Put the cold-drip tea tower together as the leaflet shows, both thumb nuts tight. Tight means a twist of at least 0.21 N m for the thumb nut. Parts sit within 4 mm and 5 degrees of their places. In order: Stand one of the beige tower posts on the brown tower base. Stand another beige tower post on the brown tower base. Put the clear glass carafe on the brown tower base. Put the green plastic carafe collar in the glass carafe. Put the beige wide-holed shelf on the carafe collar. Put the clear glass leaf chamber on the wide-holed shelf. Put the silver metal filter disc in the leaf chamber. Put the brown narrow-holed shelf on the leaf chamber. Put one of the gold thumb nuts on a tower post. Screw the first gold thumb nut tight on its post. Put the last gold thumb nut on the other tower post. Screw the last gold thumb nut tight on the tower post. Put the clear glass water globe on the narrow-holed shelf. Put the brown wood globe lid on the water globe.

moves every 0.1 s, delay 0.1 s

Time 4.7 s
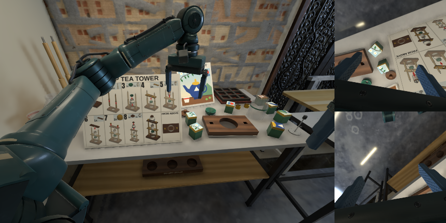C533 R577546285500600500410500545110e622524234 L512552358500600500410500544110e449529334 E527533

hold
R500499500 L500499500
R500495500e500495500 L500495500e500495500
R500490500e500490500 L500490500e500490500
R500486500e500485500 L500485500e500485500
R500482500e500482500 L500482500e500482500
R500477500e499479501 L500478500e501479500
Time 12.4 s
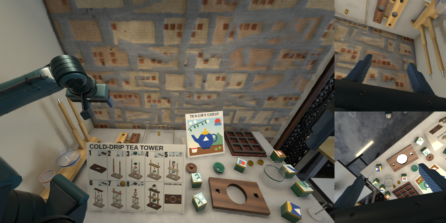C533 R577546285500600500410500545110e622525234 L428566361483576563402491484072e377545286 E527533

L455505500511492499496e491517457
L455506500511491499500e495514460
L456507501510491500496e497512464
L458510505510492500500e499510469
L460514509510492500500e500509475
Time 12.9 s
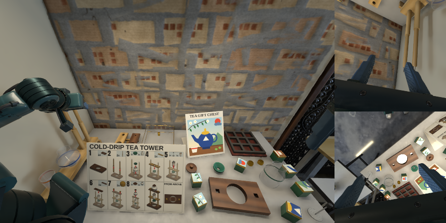C533 R577546285500600500410500545110e622525234 L403569361473562574405497467060e373554263 E527533

L462519512507493501500e501506486
L466521514504494501500
L472521515503495501500
L477519514503496501500
L481516512502497501500
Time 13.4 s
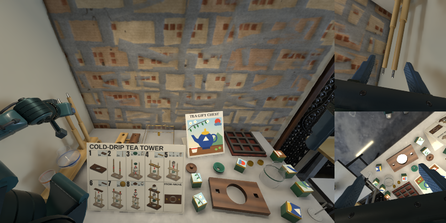C533 R577546285500600500410500545110e622525234 L383579367463552577410501456060e373557257 E527533

L486512509501498501500
L492508505501498501500
L495504503
hold
hold
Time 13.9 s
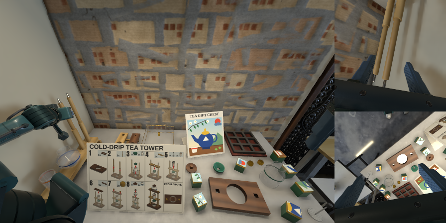C533 R577546285500600500410500545110e622525234 L376586372459550576412500452060e373557259 E527533

hold
L500501501
L499502503500500500497
L497503505
L496504507500500500496e501504506
L494506510e501503508
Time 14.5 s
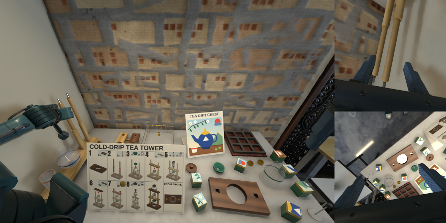C533 R577546285500600500410500545110e622525234 L376586373459550576412500452057e373556260 E527533

L493507512500500500495
L493508514
L492510515500500500496
L492510515
L493509513500500500497
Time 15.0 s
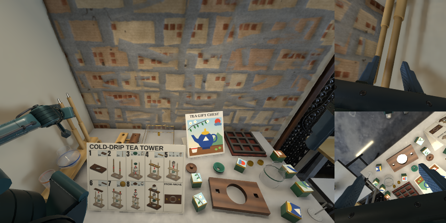C533 R577546285500600500410500544110e622525234 L372590380459550576412500452044e374556266 E527533

L495506510
L496505507
L496503505
L498502503
hold
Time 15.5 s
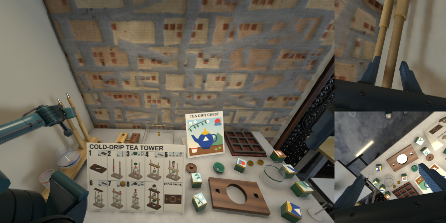C533 R577546285500600500410500545110e622525234 L369594385459550576412500452041e374555271 E527533

L500500501
hold
L500500500
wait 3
L500500499
hold
